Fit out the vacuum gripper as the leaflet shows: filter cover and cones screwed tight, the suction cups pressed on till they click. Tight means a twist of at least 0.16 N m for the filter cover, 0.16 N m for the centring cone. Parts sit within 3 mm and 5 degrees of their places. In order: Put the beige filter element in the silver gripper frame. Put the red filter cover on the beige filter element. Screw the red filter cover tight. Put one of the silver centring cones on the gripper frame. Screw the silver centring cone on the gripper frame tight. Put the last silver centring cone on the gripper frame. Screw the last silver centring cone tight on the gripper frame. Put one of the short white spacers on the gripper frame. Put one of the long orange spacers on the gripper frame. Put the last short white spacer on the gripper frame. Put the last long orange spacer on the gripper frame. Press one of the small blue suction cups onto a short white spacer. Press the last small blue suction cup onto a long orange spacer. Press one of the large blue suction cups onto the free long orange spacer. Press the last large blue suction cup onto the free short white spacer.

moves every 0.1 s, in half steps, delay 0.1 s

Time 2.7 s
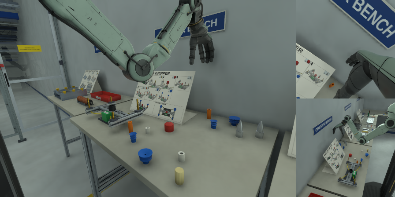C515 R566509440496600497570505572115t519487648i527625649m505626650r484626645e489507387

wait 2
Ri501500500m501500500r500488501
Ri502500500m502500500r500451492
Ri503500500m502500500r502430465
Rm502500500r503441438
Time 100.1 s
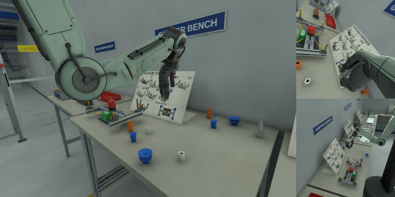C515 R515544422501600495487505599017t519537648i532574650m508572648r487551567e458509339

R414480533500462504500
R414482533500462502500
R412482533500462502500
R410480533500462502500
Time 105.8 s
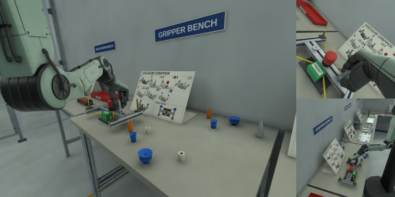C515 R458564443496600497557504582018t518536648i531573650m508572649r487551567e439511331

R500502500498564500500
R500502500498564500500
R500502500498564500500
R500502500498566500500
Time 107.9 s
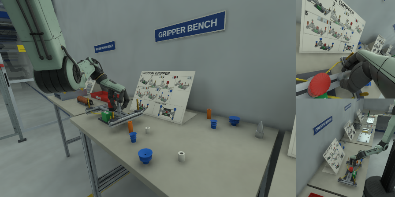C515 R457564441495600500599505511026t517532648i531577650m508577649r487551567e436508349

R500500500502436500500t501500500m500503501r500499508
R502500500502436502500t501501500r500499507
R500500500500436502500r500499506
R500498500502436500500
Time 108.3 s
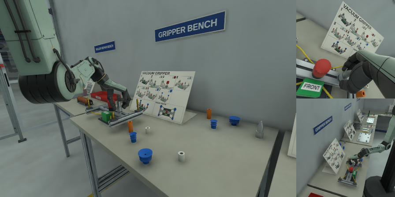C515 R457564442495600497582505557032t519531648i530581650m508581650r487549577e438511336

R500498500502438500500
R502500500502442502500r500500501
R502500502502444502500
R500500500502444500500
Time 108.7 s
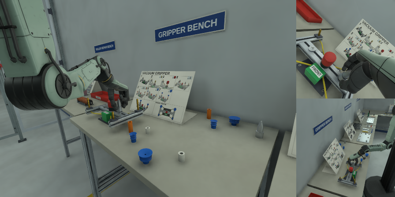C515 R458564444497600496547505588031t519531648i530581650m508581650r487548579e439511329

R500500500500446500500
R500500500500446502500
R500500500500446502500
R502500500500448500500
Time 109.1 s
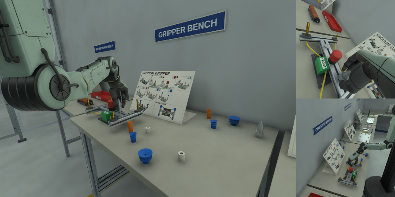C515 R457564445499600495507505600031t519531648i530581650m508581650r487548580e440511330

R502500500500444500500
R500500500500440502500
R500498500500440502500
R500500500498438500500
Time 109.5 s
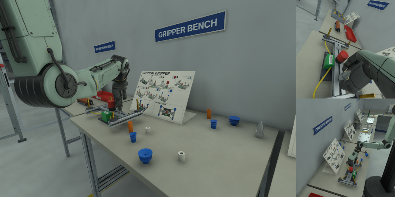C515 R456564446501600495463505593031t519531648i530581650m508581650r487548580e444511337

R500500500498436500500
R500500500498436500500
R502500500498436500500
R502500500498436500500
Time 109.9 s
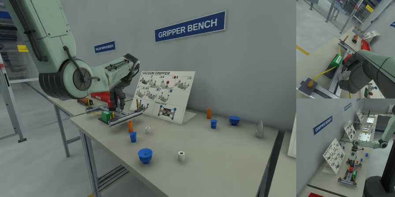C515 R455564446504600497424505564031t519531648i530581650m508581650r487548580e449508349

R502500500498434500500
R500498500496436500500
R500498500496456500500
R500498500498482500500
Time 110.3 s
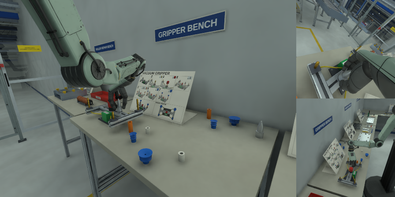C515 R454563446505600498403505522031t519531648i530581650m508581650r487548580e454503362

hold
hold
R500500498
R500502500t500503500i500496500m500496500
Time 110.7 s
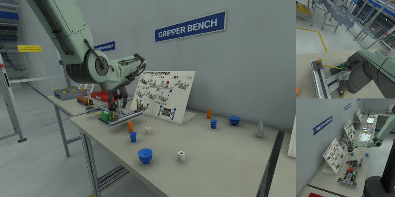C515 R454563446505600498402505518031t519531648i530581650m508581650r487548580e454503363

Rt500504500i500495500m500495500
R500500500500502500500m500495500
R500500500t500503500i500496500m500496500
R500500500500506500500t501500500i501500500m500499500
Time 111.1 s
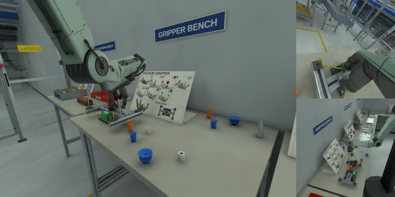C515 R454563446505600498402505519023t519534648i530576650m508576650r487548580e454503362

R500500500500530500500t501509498i500496499m500496498r500500499
R500502500500554500500t502521494i498491497m499491496r500500496
R498500498500562500500t503531489i497485495m499486494
R498500498500564500500t504529489m499488495r500500496
